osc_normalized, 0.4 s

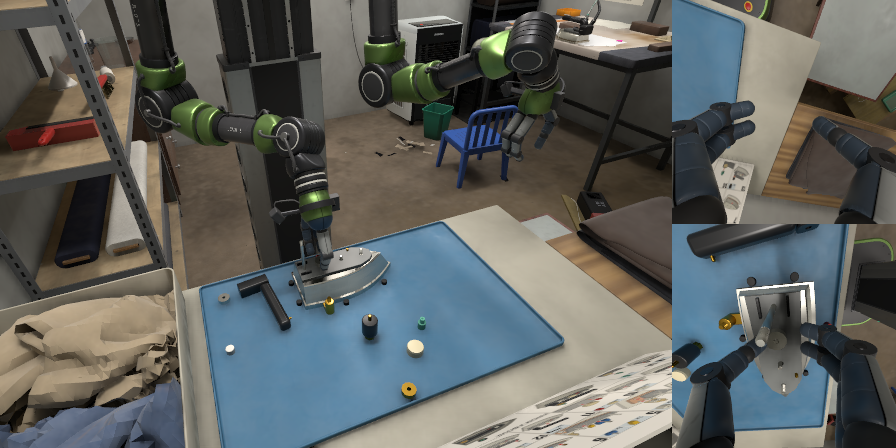R 369 -47 883, 0 0 -100, -100 1 0, 36, tips 0 -28 145, 12 26 147, -12 25 146. L 380 421 1018, 0 0 -100, -20 98 0, 60, tips 0 39 137, 12 -38 138, -12 -38 138. Base. Camera 975 -220 1419, -76 26 -59, 36 93 -4

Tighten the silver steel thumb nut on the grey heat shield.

[-0.029, -0.024, -0.003, 0.000, 0.000, 0.000, 0.45, 0.000, -0.001, 0.008, 0.000, 0.000, 0.000, 0.000, 0.000, 0.000, 0.000, 0.000, 0.000, 0.000, 0.000, 0.000, 0.05, 0.000, 0.000, 0.000, 0.000, 0.000, 0.000, 0.000, 0.000, 0.000, 0.000, 0.000, 0.000]
